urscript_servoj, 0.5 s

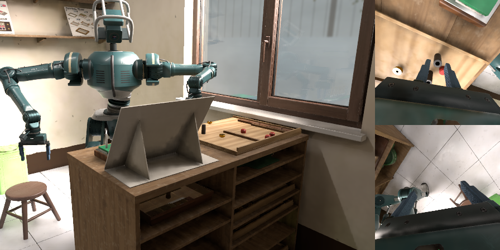R joints 47 83 -90 118 -118 56 -137, 281 -380 683, 0 0 -100, 0 -100 0, 110. L joints 77 93 -85 122 -94 82 -17, 323 412 855, 0 0 -100, -72 -70 0, 35. Torso joints 329. Base. Camera 1866 144 1244, -96 14 -25, 15 99 2
servoj([0.8210, 1.4555, -1.5629, 2.0605, -2.0519, 0.9819, -2.3880]) # right
rq_move(0) # right
servoj([1.3405, 1.6226, -1.4908, 2.1266, -1.6393, 1.4360, -0.2914]) # left
rq_move(175) # left
set_torso([0.329])
set_base([0.000, 0.000, 0.0000])

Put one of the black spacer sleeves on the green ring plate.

servoj([1.2888, 1.6081, -1.5290, 2.1161, -1.6880, 1.3589, -0.2796]) # left
